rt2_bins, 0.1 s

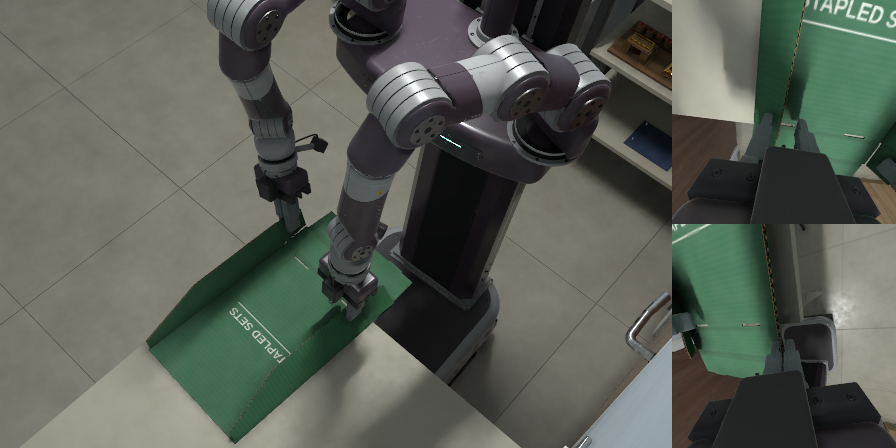R 330 -123 892, 15 34 -93, -2 -94 -34, 7. L 396 66 900, 0 1 -100, -9 -100 -1, 34. Base. Camera 964 441 2192, -44 -32 -84, -65 76 5

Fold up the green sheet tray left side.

0 128 128 128 128 128 128 245 128 128 128 128 128 128 164 128 128 128
